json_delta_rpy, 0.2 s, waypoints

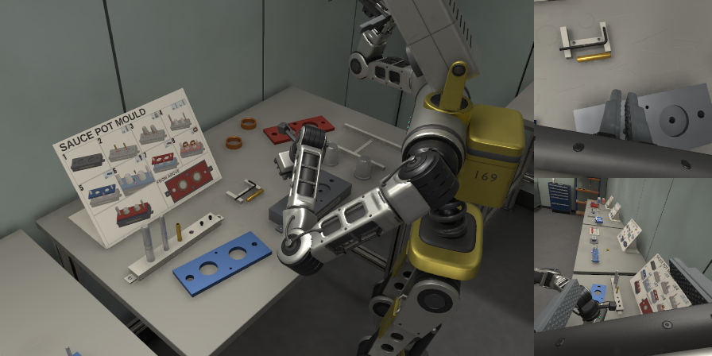R 312 -148 542, 56 82 -16, 79 -46 40, 110. L 407 -19 118, 38 -36 -85, -70 -72 -1, 7. Base. Camera 76 1055 944, 28 -75 -60, -94 -35 1

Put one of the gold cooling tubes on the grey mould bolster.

{"right": {"position": {"x": 0.1, "y": 0.3, "z": 0.0}}, "left": {"position": {"x": 26.8, "y": 1.6, "z": -17.4}, "rotation": {"roll": -2.8, "pitch": -2.1, "yaw": -16.0}, "grip": 0.10}}
